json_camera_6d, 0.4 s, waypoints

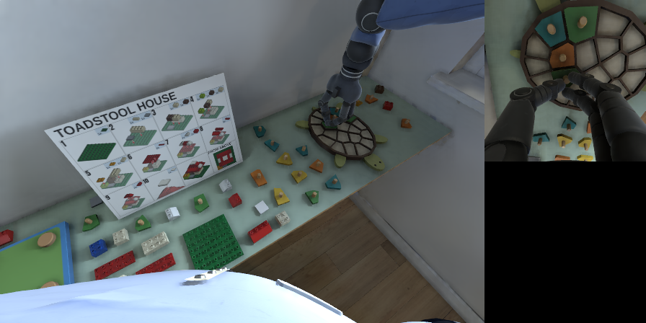R 326 -157 789, 1 58 82, 61 64 -46, 0, tips 0 -11 176, 15 14 179, -15 4 175. Base. Camera 611, 0 -58 -82
{"arm": {"position": [0.326, -0.157, 0.789], "rotation": [0.789, -0.504, 0.350, 0.614, 0.642, -0.460], "gripper": 0.000, "thumb": [0.000, -0.011, 0.176], "index": [0.015, 0.014, 0.179], "middle": [-0.015, 0.004, 0.175]}, "base": [0.000, 0.000, 0.000]}

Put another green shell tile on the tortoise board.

{"arm": {"position": [0.327, -0.155, 0.791], "rotation": [0.792, -0.501, 0.349, 0.611, 0.644, -0.461], "gripper": 0.000, "thumb": [0.000, -0.003, 0.173], "index": [0.015, 0.001, 0.174], "middle": [-0.015, 0.004, 0.175]}, "base": [0.000, 0.000, 0.000]}
